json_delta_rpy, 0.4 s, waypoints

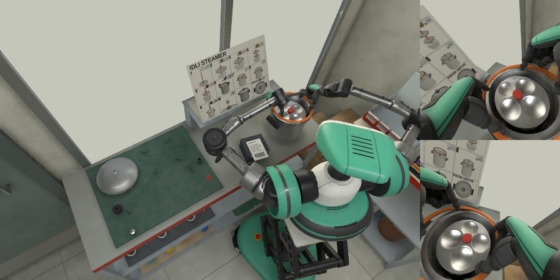R 507 -124 218, -4 29 -96, 100 9 -1, 56, tips 17 -2 125, 16 94 127, 6 43 72, -10 40 64, -21 40 58. L 506 15 221, -5 -23 -97, -100 10 2, 58, tips 18 3 126, 15 -97 127, 6 -43 72, -10 -40 64, -21 -40 58. Base. Camera -259 522 1252, 53 -11 -84, -21 -98 0

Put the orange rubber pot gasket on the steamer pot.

{"right": {"position": {"x": 8.9, "y": -10.3, "z": -5.0}, "rotation": {"roll": 0.0, "pitch": 0.1, "yaw": 0.0}, "grip": 0.59, "thumb": {"thumb_x": -2.3, "thumb_y": -0.8, "thumb_z": -0.3}, "index": {"index_x": -0.1, "index_y": 5.3, "index_z": -0.9}, "middle": {"middle_x": 0.0, "middle_y": 0.0, "middle_z": 0.8}, "ring": {"ring_x": -0.1, "ring_y": 0.1, "ring_z": 1.7}, "little": {"little_x": 0.2, "little_y": 0.1, "little_z": -0.1}}, "left": {"position": {"x": 9.8, "y": -8.7, "z": -4.0}, "rotation": {"roll": 0.0, "pitch": -0.2, "yaw": 0.0}, "grip": 0.64, "thumb": {"thumb_x": -2.8, "thumb_y": 1.2, "thumb_z": -0.8}, "index": {"index_x": -0.3, "index_y": -1.8, "index_z": -0.3}, "middle": {"middle_x": 0.0, "middle_y": 0.0, "middle_z": -0.1}, "ring": {"ring_x": 0.5, "ring_y": -0.2, "ring_z": 1.3}, "little": {"little_x": 0.4, "little_y": 0.0, "little_z": -0.2}}, "base": {"forward": -0.2, "left": -0.6, "turn_left": 0.0}}
